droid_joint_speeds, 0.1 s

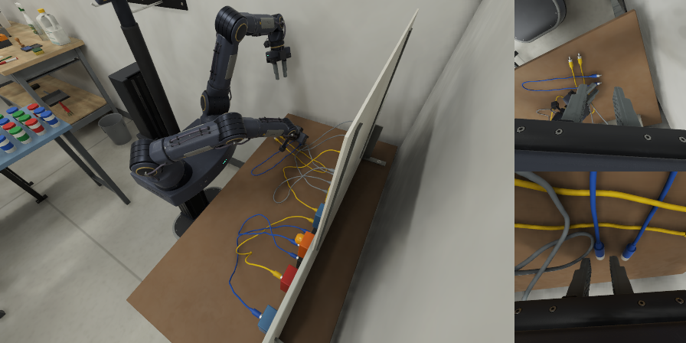R joints -40 86 21 57 -26 22 -22, 423 395 835, 9 63 -77, -99 14 0, 25. L joints -29 23 -119 96 -145 -84 57, 235 519 1083, 25 -14 -96, 50 86 0, 34. Torso joints 513. Base. Camera 753 -469 1652, -39 53 -76, 85 53 -6

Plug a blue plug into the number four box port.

[0.03, 0.08, -0.01, -0.01, -0.01, -0.06, -0.03, 0.78, 0.00, 0.00, 0.00, 0.00, 0.00, 0.00, 0.00, 0.69, 0.000, 0.000, 0.000, 0.00]
